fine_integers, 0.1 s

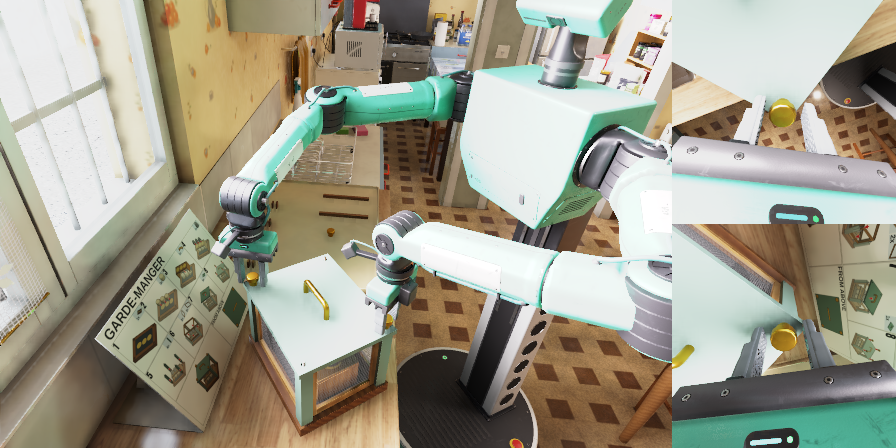R 744 -68 219, -1 0 -100, 80 -60 0, 40. L 535 154 218, 0 0 -100, -89 -46 -1, 40. Base. Camera 896 624 837, -37 -74 -56, -90 43 4
74424,-6842,21934,28106,14019,-111,4042,53543,15441,21810,-26785,16297,-25,4003,0,0,0

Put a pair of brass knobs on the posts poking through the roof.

74513,-6867,21840,28075,14085,-95,4276,53627,15463,21755,-26808,16304,-55,3941,5,6,4
